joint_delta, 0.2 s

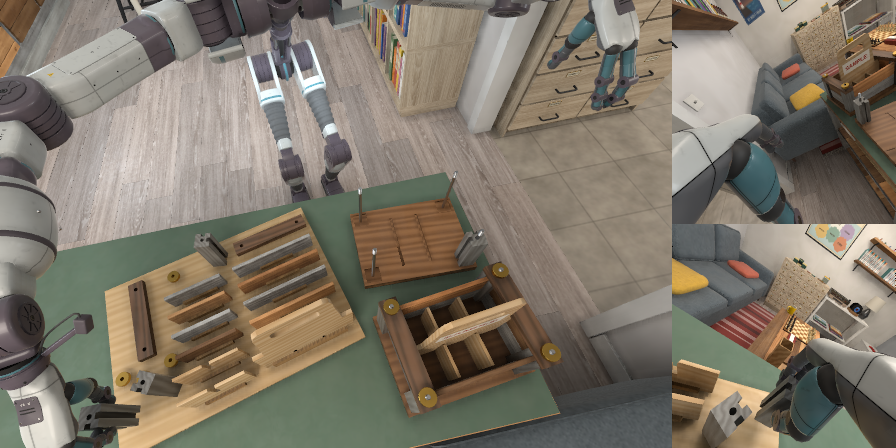R joints 135 58 -104 63 86 -51 18, 940 -606 870, 0 0 -100, 98 -18 0, 30, tips 22 32 153, 33 82 155, 9 83 154. L joints 84 71 -13 110 72 -94 24, 679 499 1046, 0 1 -100, -100 -1 0, 119, tips 21 14 152, 30 -130 154, 6 -130 154. Torso joints 275. Camera 1088 -155 1523, -49 11 -86, 34 94 -7

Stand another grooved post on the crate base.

R513498490497508494496485t503534489i498483494m499485494 L500499499500499500500500
